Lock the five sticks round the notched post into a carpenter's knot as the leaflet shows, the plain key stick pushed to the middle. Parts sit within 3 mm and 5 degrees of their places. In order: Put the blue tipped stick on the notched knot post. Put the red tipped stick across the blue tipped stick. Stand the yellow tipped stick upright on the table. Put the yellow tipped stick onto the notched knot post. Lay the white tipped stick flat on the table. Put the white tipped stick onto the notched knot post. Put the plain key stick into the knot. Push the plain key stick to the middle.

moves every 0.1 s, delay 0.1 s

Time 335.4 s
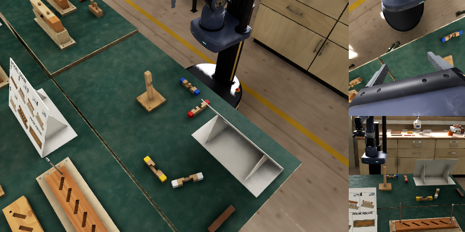C556 R490694568500600500554500416110e566616600

hold
R502500496
R505501490499499501500
R509502482498498502500
R513502475497497503500
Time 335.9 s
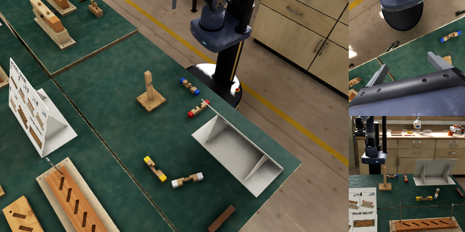C556 R492694565499600499554500416110e566616600

R517503467497497504500
R520504461496496504500
R521504458495496504500
R521504457495496505500
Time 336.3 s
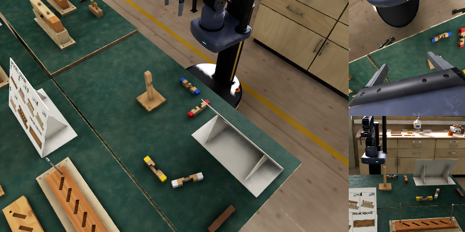C556 R499696549493600494559500419110e567616603

R521504457495496505500
R521505457495495504500
R521505457495495504500
R521505457495496504500
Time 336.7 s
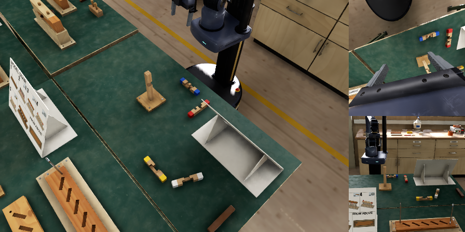C556 R509698530486598488564499423110e564616604

R521504458495496505500
R521504457496496505500
R521504457496496504500
R520505457495495504500
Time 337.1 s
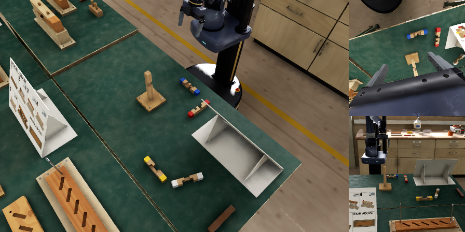C556 R518700512480596481568500427110e559615598

R519504461495495504500
R518503465496496504500
R514502473497497503500
R510501480497498502500
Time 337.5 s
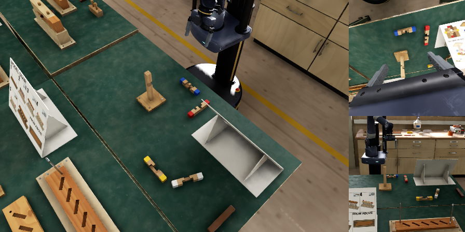C556 R526702495476594475573501431110e557616588

R505500488
hold
R500500500
hold
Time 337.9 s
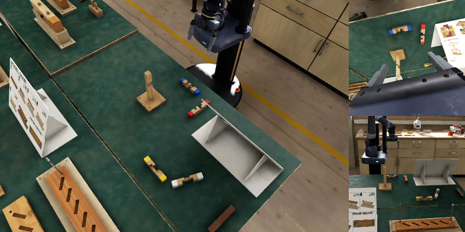C556 R528702491475593472574500432110e557616584

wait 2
R499499502
hold
R499499502
hold
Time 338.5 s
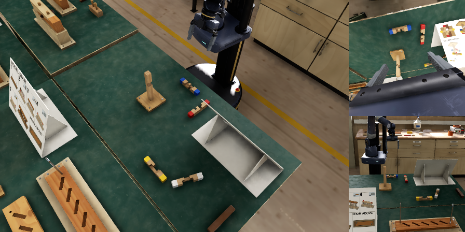C556 R528702491475593472574500432110e557616584

hold
R500500501
R504501496499500501500
R510502491499499501500
R518503483498499502500
R523505477497499502500
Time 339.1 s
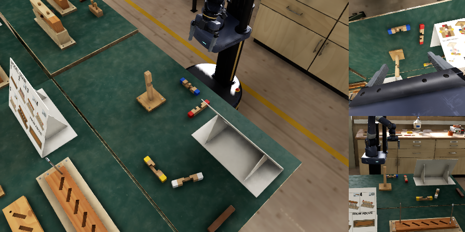C556 R530703489474592472574500433110e557616583

R528506472496498502500
R531507471496498503500
R533507469496498503500
R534508467495498503500
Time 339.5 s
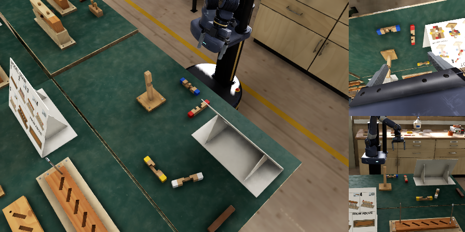C556 R542705477471590467575500434110e559618574

R533507467495498503500
R533506468496498503500
R533506468496498503500
R534506468495498503500
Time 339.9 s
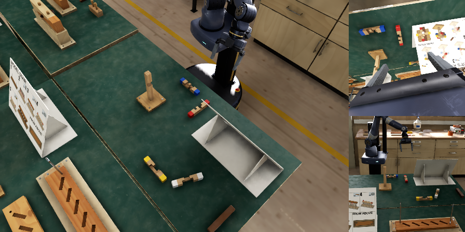C556 R557709462468586461577500436110e564623561

R534506468495498503500
R533507468495498503500
R532507467495498503500
R533506467495498503500
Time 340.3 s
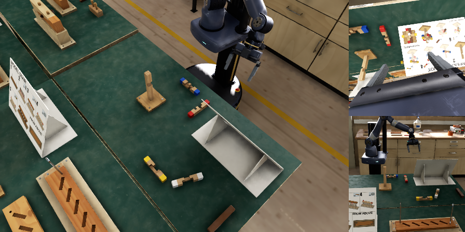C556 R572712448464582454579500438110e572630549

R533506468496498503500
R532507469496498503500
R530506472496498503500
R526505477496498503500
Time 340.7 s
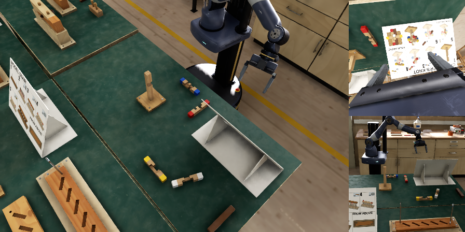C556 R586715433462577449580500440110e581641538

R519503482
R512502487498499501500
R506500494
hold
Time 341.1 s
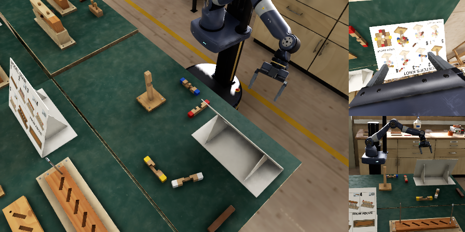C556 R595717424460574445581501442110e586649531

R500499501499500500500
hold
hold
R495500504500501498500
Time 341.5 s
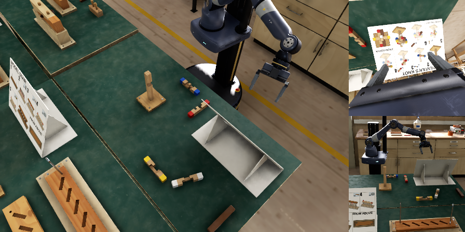C556 R596717424460573445581500442110e587650531

R491501508500503496500
R486501512500506493500
R482502516501508491500
R477503519501510489500
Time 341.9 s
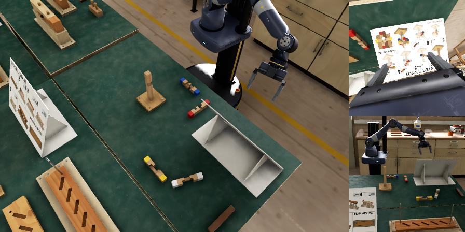C556 R593718427462575446578496438110e585647533

R476505522501511488500
R476505523501511488500
R476505523501511488495
R476505523501511487500
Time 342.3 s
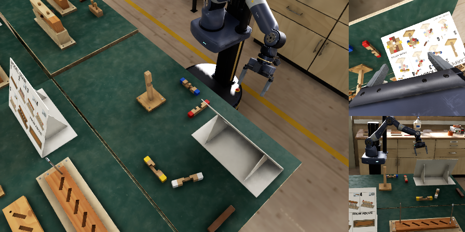C556 R583720435468582453566484427110e578639538

R476505523501511487495
R476504522501511488500
R476504522501511488496
R476504522501511487500
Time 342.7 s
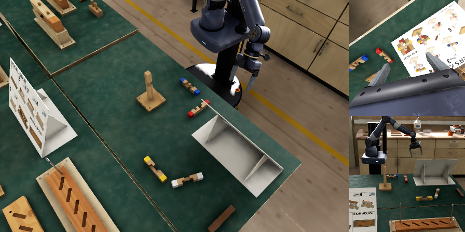C556 R572722445476588458549474417101e570633544

R476504522501511488496
R476504522501511488500
R476504522500511488496
R476504523501511487500
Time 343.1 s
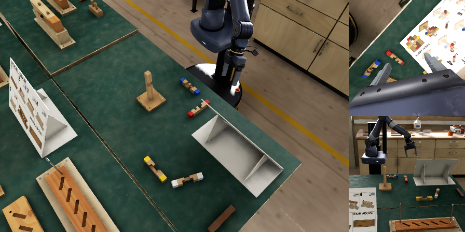C556 R562724454487592462529467410093e563629550

R477504522501511487496
R477505521501511488500
R477507521501511488496
R477510521501511488500
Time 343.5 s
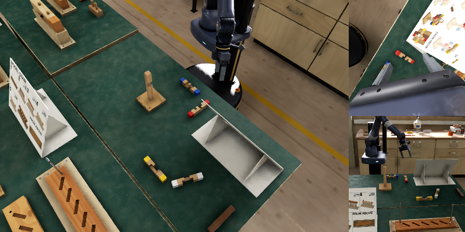C556 R552727463498593464506464407085e557625555

R478513521501511488496
R479516520500511488500
R479519520500511488496
R478522521501511488500
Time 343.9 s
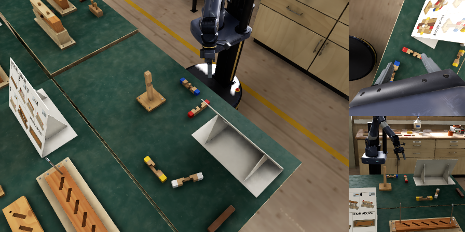C556 R542732472510593464484466407077e550625558

R478522521501511487496
R478522520501511487500
R478521520501510488496
R478522520501511488500
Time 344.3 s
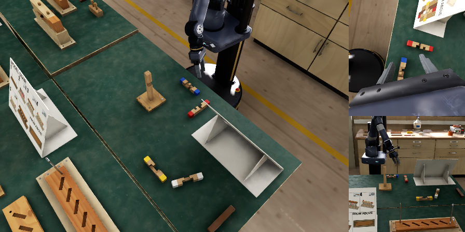C556 R533742480521590463463472411069e542627556

R479521519500511488496
R480521519500511488500
R479522519501511488496
R479523519501511488500
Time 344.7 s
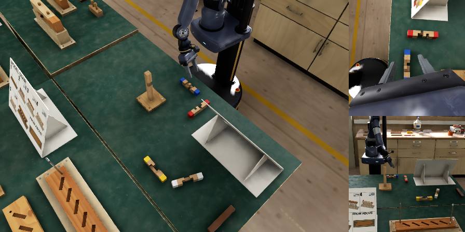C556 R524752489531586459444481419061e531631553

R479522519501511488500
R481519518501509489500
R483516515500508490500
R488512511500507493500
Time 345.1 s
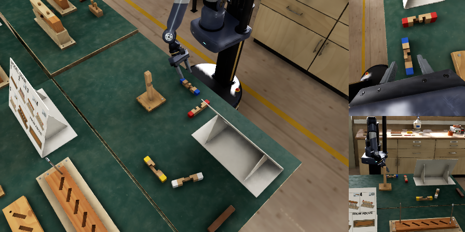C556 R515761496539580454430494429057e518639552

R492508508500505495500
R496504505
hold
hold
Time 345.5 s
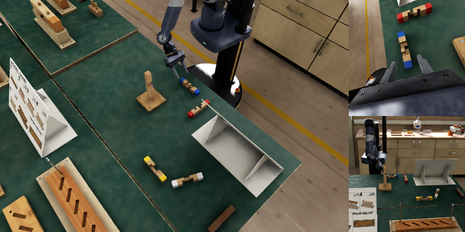C556 R511765500543576451425500434057e511643552

hold
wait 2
R501499500
hold
hold
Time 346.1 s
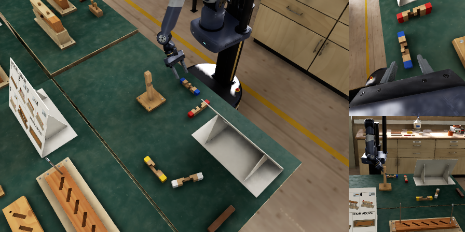C556 R511765500542576451425500434057e511643552

hold
R501501500500500500496
R502505499500500500493
R504509499
R505512498500500500497
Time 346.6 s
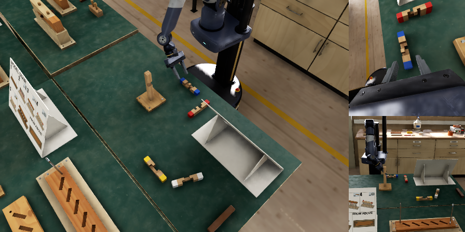C556 R511767499542576451425500434050e511644551

R505514497
R505516497500500500496
R505515497
R506513498501500500497
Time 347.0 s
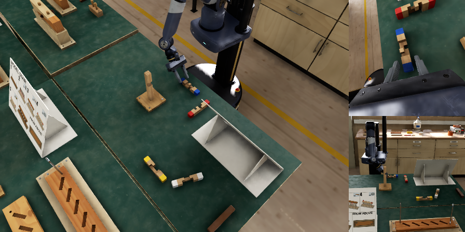C556 R514773497543576452425500434043e509648547

R504509498
R502507499
R501503500
hold
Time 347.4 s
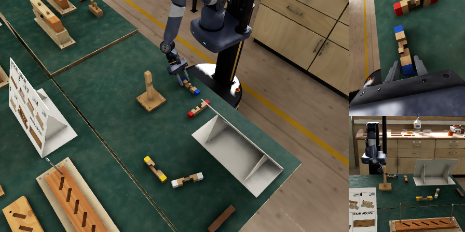C556 R515778496543577452425501434040e508652544

hold
R500500501499501500460
hold
R501499501500500500500
R501499501
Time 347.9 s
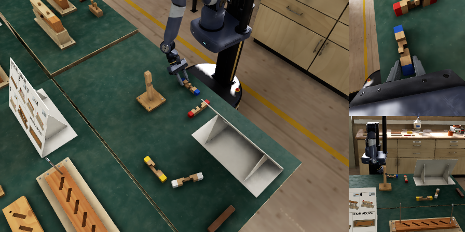C556 R515778496542577451424500435030e508652544

hold
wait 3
R500494501
R499488500
R498482500
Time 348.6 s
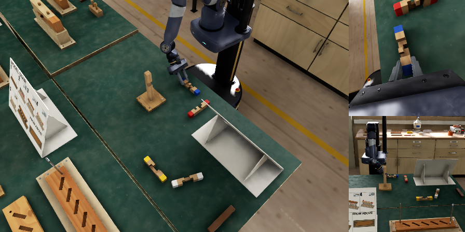C556 R515777496542577452425500434025e509652544

R497477500
R494474499
R490473499
R483475499
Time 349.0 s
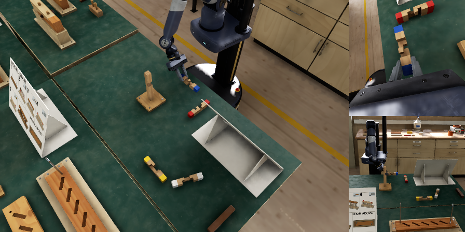C556 R513768496542577452424500435025e512645548

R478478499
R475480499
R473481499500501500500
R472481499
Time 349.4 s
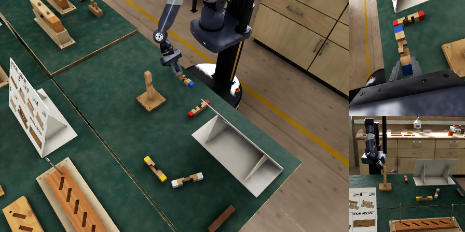C556 R504758495542577452425501434025e512641554

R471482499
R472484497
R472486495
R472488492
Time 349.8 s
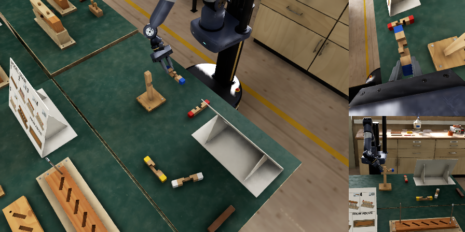C556 R492751494542577452424501435025e510641557

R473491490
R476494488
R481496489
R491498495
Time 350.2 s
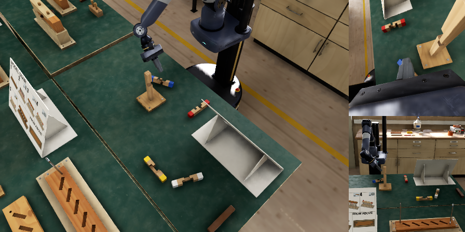C556 R480747490542577452424501435000e505645556

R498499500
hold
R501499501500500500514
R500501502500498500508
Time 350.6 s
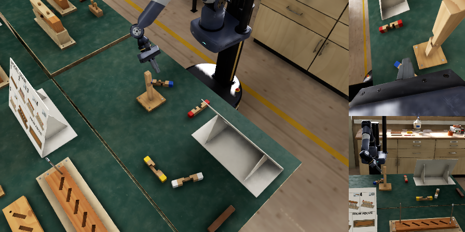C556 R478746488542577452424501435000e504646556

R499504503500496500511
R498507504500493500500
R496509505500491500514
R495512506499489500500
